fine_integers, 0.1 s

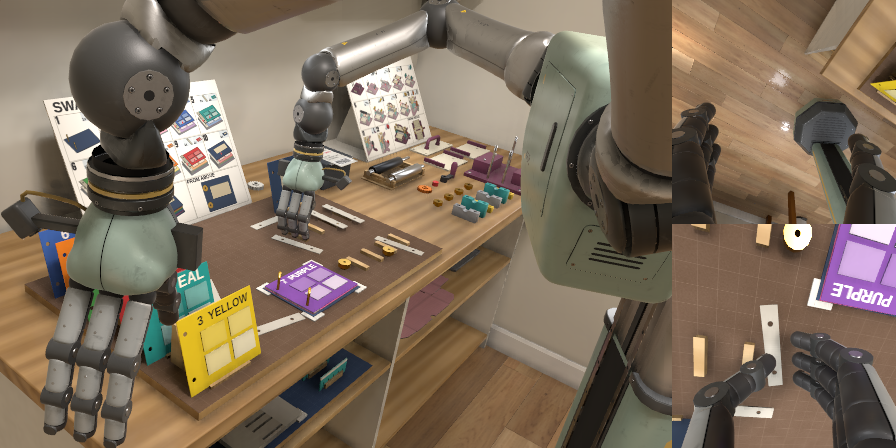R 487 -315 62, -2 11 -99, 19 98 11, 15, tips 0 -17 145, 23 15 146, 0 16 147, -23 15 147. L 495 403 269, 0 0 -100, 0 -100 0, 126, tips 0 76 145, 23 -74 147, 0 -74 147, -23 -74 147. Base. Camera 307 786 610, 9 -90 -43, -98 -16 14
48669,-31508,6231,-2889,-30899,-1735,1532,0,-1729,14482,2303,1534,14646,0,1573,14695,-2303,1529,14656,49500,40294,26887,31415,-2,-40,12610,0,7574,14486,2303,-7409,14653,0,-7409,14653,-2303,-7409,14653,0,0,0

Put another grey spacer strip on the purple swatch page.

49793,-32356,5008,-3342,-31196,-120,1540,0,-1737,14478,2303,1540,14641,0,1577,14691,-2303,1500,14660,49466,40320,26867,31407,1,-15,12610,0,7575,14486,2303,-7410,14652,0,-7410,14652,-2303,-7410,14652,-7,5,4
